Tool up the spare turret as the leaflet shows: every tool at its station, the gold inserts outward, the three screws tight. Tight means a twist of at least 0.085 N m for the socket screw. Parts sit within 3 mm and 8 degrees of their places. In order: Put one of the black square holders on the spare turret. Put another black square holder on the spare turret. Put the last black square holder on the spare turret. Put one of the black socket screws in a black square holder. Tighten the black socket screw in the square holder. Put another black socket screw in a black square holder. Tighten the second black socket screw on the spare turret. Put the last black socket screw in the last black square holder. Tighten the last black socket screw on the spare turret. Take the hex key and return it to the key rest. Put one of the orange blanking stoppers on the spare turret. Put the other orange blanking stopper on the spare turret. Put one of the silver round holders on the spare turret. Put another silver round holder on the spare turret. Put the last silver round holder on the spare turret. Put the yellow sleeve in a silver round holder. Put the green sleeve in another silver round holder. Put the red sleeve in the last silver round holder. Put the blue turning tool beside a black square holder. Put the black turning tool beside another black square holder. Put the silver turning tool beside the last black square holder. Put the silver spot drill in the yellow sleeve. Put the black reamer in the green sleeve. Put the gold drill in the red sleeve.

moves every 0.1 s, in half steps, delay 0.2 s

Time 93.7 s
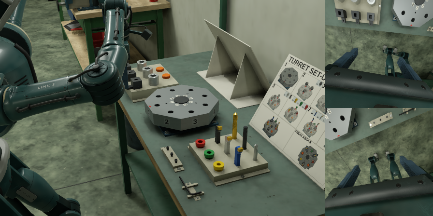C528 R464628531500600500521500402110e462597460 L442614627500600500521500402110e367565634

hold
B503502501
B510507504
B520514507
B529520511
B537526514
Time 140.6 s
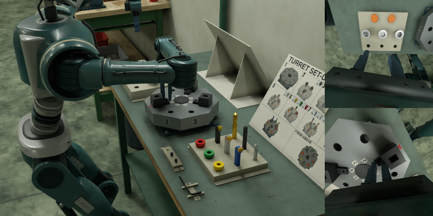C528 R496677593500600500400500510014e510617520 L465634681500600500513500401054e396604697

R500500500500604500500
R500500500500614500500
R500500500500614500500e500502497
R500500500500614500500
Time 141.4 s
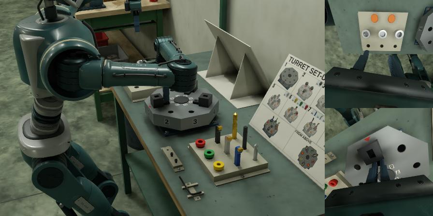C528 R496677594500600500497500600008e509621519 L465634681500600500513500401054e396604697

R499500501500616500500
R499500501500616500500
R499500501500616500500
R499500501500614500500e499508501
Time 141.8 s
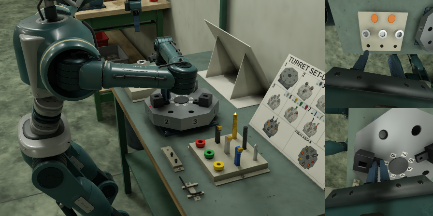C528 R496678594500600500574500567008e509623519 L465634681500600500513500401054e396604697

R500500500500614500500
R500500500500614500500
R499500501500616500500
R499500501500614500500e499508499
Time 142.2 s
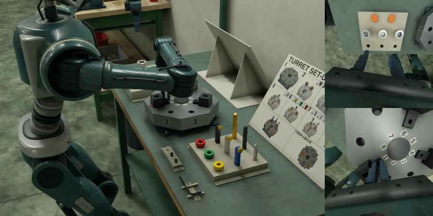C528 R496678593500600500599500488008e509625519 L465634681500600500513500401054e396604697

R500500500500614500500
R500500500500614500500
R500500500501616499500
R499500501501616499500
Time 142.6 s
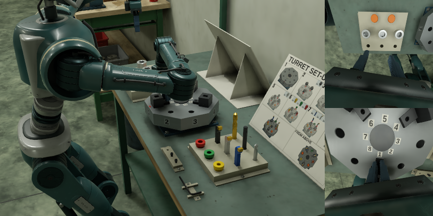C528 R496678593500600499556499417008e508627520 L465634681500600500513500401054e396604697

R499500501500618500500e497512500
R499500501501616501500
R499500501501612501500
R500500500500594500500
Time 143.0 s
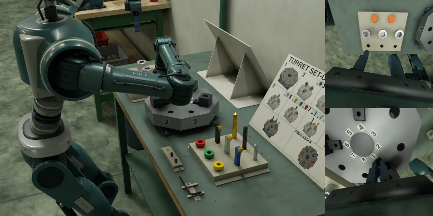C528 R496678593500600499473499404008e507631520 L465634681500600500513500401054e396604697

R500498500500570500500
R500498500500540500500
hold
hold
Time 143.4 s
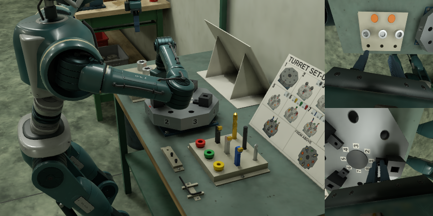C528 R496678593500600500417499444008e506634520 L465634681500600500513500401054e396604697

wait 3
R499498501
hold
R499496501
hold
hold
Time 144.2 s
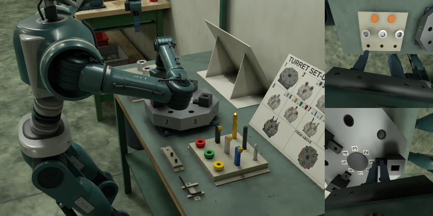C528 R496678593500600500414500449008e506635520 L465634681500600500513500401054e396604697

R500496503500474500515
R500496503500444500505e506484497
R500500500500416500500
R497502494499396501500
R502502496500386500500
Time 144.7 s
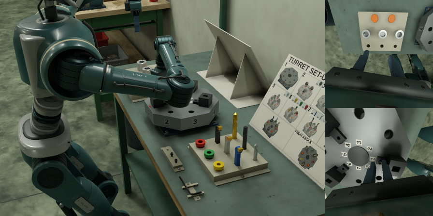C528 R496677594500600500431500427014e507633521 L465634681500600500513500401054e396604697

R501502499500386500500
R500500500500386500500e506478497
R500500500500384500500
R500500500500384500500
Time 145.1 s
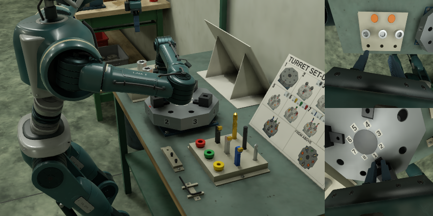C528 R496677594500600500509500400013e507630520 L465634681500600500513500401054e396604697

R500500500500384500500
R500498500500386500500
R500500500500384500500
R500500500500384500500e503484500
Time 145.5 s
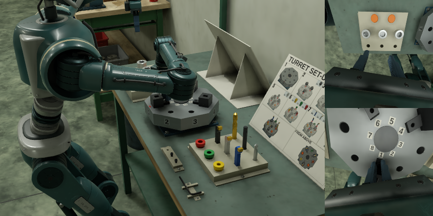C528 R496677594500600500581500442013e508627519 L465634681500600500513500401054e396604697

R500500497499386499500
R499500499499386499500
R500500500500384500500
R501500501500386500500
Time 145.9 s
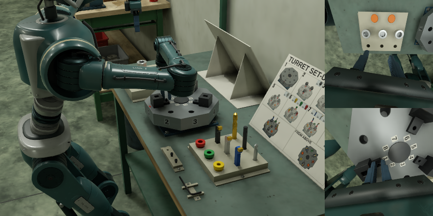C528 R496677593501600500597499524013e509624519 L465634681500600500513500401054e396604697

R500500500500386500500e503482500
R499500499500384500500
R499500499500384500500
R500500500500386500500
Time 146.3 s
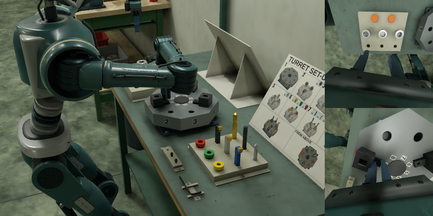C528 R496677594500600500545500589013e509622520 L465634681500600500513500401054e396604697

R500500500500384500500
R500500500500384500500
R500500500500384500500e501488499
R501500501500384500500
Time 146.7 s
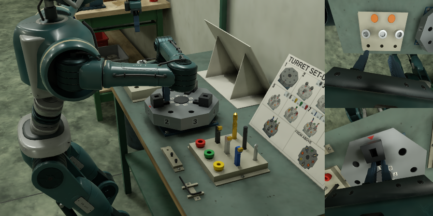C528 R496677594500600500462500592013e509620519 L465634681500600500513500401054e396604697

R501498501500390500500
R500500500500406500500
R499500499500430500500
R499500499500462500500
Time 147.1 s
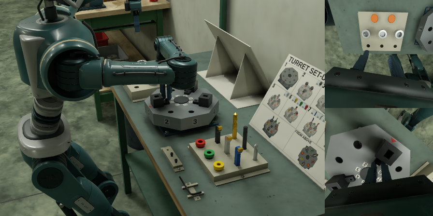C528 R496677594500600500406500534013e510618520 L465634681500600500513500401054e396604697

R499500499500486500500
hold
hold
R499500499500528500487
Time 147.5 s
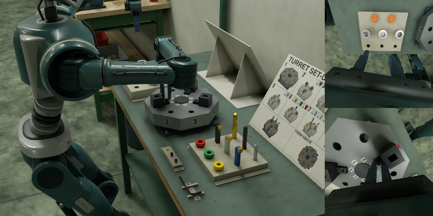C528 R496677594500600500400500509013e510618520 L465634681500600500513500401054e396604697

R499500499500558500500e500498500
R499500499500584500500
R499500499500604500500
R499500499500612500500
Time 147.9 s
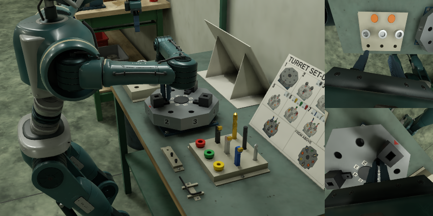C528 R496677594500600500407500537008e510618520 L465634681500600500513500401054e396604697

R500500500500616500500e500504497
R499500501500616500500
R499502501500616500500
R499502501501614501500
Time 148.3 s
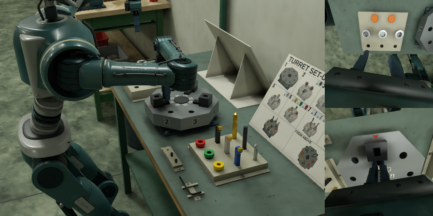C528 R496677594500600500466500594007e509619520 L465634681500600500513500401054e396604697

R499502501501614501500e499508501
R499502501500614500500
R499502501500616500500
R499502501501616501500
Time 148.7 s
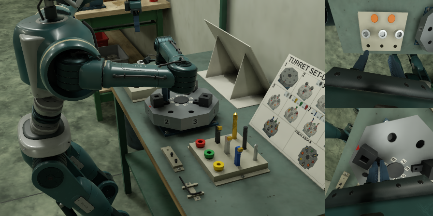C528 R496677593500600500549500587007e509621519 L465634681500600500513500401054e396604697

R499502501501616501500e499510499
R499502501500614500500
R499502501500616500500
R499502501500614500500
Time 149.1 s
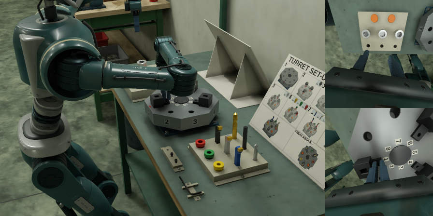C528 R496677593500600500598500519007e509624519 L465634681500600500513500401054e396604697

R499502501500614500500e499510499
R500502503500616500500
R500502503501616499500
R501502501501616499500
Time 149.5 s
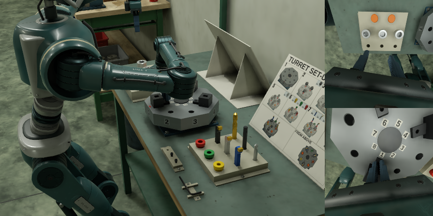C528 R496677593500600499579499438007e508626520 L465634681500600500513500401054e396604697

R501502501503616500500
R500502500501614501500e497512500
R500502500500614500500
R500502500500616500500
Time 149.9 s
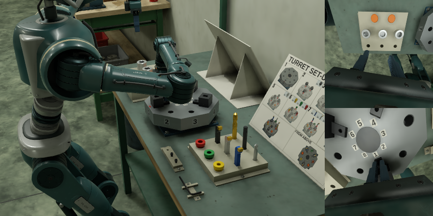C528 R496677593500600500504500400007e508630520 L465634681500600500513500401054e396604697

R500502500500612500500
R500502500500594500500
R500502500500570500500e497508500
R500502500500540500500
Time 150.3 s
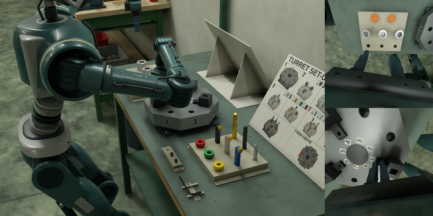C528 R496677593500600500429500430007e507633520 L465634681500600500513500401054e396604697

hold
hold
R500502500500474500514
R500502500500444500506
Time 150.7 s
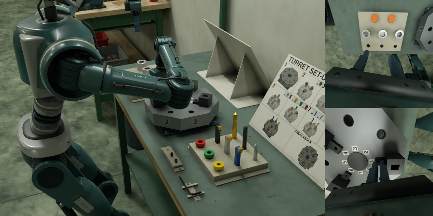C528 R496677593500600500414500449007e506634520 L465634681500600500513500401054e396604697

R501500499500414500500
R499500496500392500500
R503498494500384500500e506480497
R503498494499382499500
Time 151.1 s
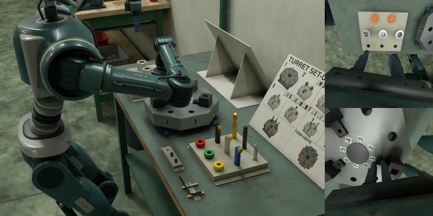C528 R496678594500600500446500416013e507633520 L465634681500600500513500401054e396604697

R501500499500382500500
R500500500500384500500
R501500501500384500500e504480499
R500500500500384500500
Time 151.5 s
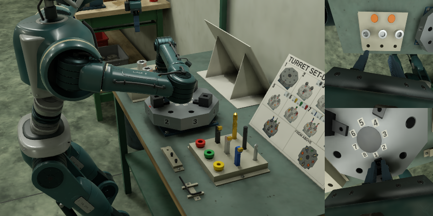C528 R496678593500600500530500405013e508629519 L465634681500600500513500401054e396604697

R500500500500384500500
R500500500500384500500
R500500500500386500500
R499500499500384500500
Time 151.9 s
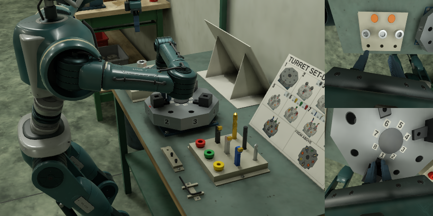C528 R496678593500600500592500461013e508626519 L465634681500600500513500401054e396603697

R499500499500384500500e503484500
R500500500500384500500
R501498501500384500500
R500500500500384500500
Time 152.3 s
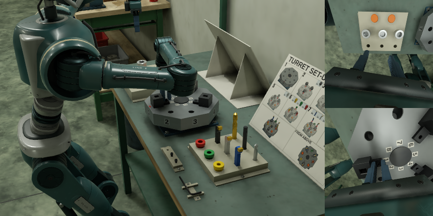C528 R496678593500600500590500544013e509624519 L465634681500600500513500401054e396604697

R499500499500384500500
R500500500500384500500e501488501
R501500501500386500500
R500500500500386500500
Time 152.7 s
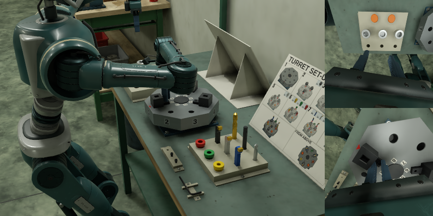C528 R496678593500600500524500597013e509622519 L465634681500600500513500401054e396604697

R500500500500384500500
R500500500500384500500e501490499
R500500500500384500500
R500500500500388500500
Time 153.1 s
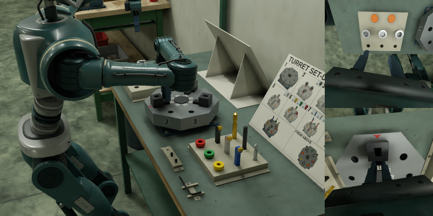C528 R496678594500600500442500581013e509620520 L465634681500600500513500401054e396604697

R500500500500406500500
R500500500500430500500e502490496
R500500500500462500500
hold
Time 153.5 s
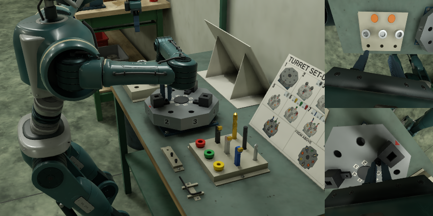C528 R496678594500600500402500520013e510618520 L465634681500600500513500401054e396604697

R500500500501498501500
hold
R500500500500500500500
R500500500500504500486
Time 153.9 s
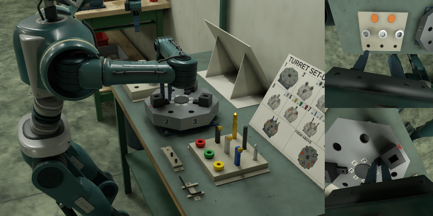C528 R496678593500600500400500509013e510617520 L465634681500600500513500401054e396604697

R500500500500526500500
R499500499500554500500
R501500499500584500500
R500500500500604500500
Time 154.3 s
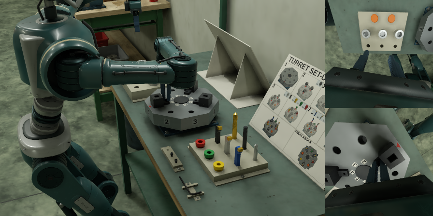C528 R496678594500600500402500522008e510618520 L465634681500600500513500401054e396604697

R500500500500614500500e500502500
R500500500500616500500
R500500500500616500500
R500500500500616500500
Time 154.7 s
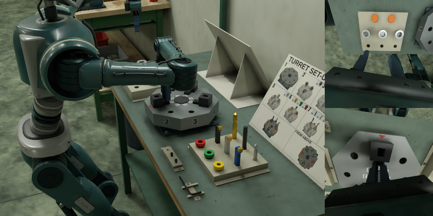C528 R496678594500600501446499584007e509619519 L465634681500600500513500401054e396604697

R500500500500614500500
R500500500500616500500e500502500
R500500500500616500500
R500500500500616500500
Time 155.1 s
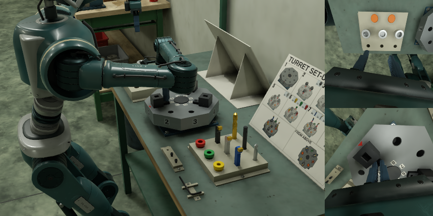C528 R496678594500600500529499596007e509621519 L465634681500600500513500401054e396604697

R500500500500614500500
R500500500500614500500
R500500500501614501500
R500500500501616501500e499508499
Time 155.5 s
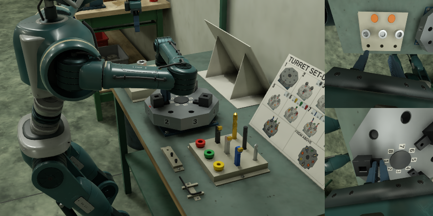C528 R496678593501600500591499541007e509623519 L465634681500600500513500401054e396604697

R500500500500616500500
R500500500500616500500
R500500500500618500500
R500500500500614500500
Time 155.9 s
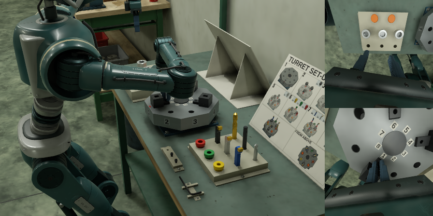C528 R496678593500600500590500457007e509625519 L465634681500600500513500401054e396604697

R500500500500614500500e499506501
R500500500500614500500
R500500500500614500500
R500500500500616500500
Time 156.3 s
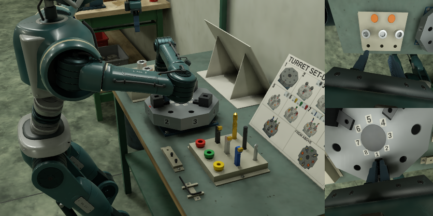C528 R496678593500600500526500403007e508628519 L465634681500600500513500401054e396604697

R500500500500616500500
R500500500500612500500
R500500500500594500500e497510500
R500500500500570500500
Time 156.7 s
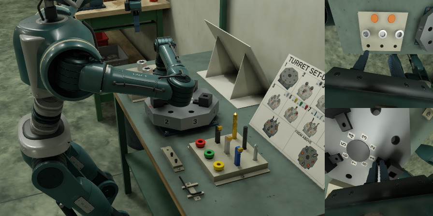C528 R496678593500600500444500417007e507632520 L465634681500600500513500401054e396604697

R500500500500540500500
hold
hold
hold
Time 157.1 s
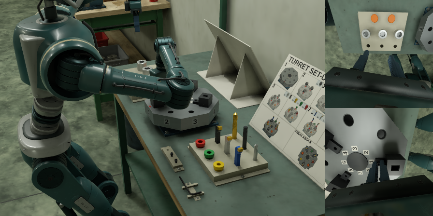C528 R496678593500600500414500449007e506634520 L465634681500600500513500401054e396604697

hold
hold
R500502500
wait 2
R500502500500474500515
R501502499500442500506
R503502500500414500500
R500500497500394500500
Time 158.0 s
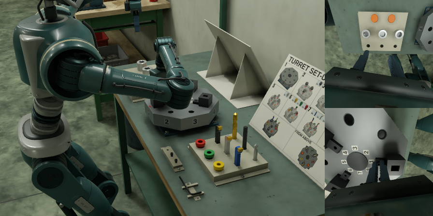C528 R496678593500600500418500443012e507634520 L465634681500600500513500401054e396604697

R500498500500384500500e506478497
R500500500500382500500
R500500500500382500500
R500500500500382500500
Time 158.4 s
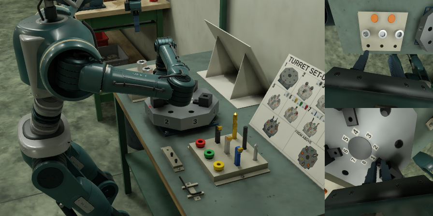C528 R496678593500600500478500403013e507631519 L465634681500600500513500401054e396604697

R500500500500382500500e504482502
R500500500500382500500
R500498500500382500500
R499500499500384500500
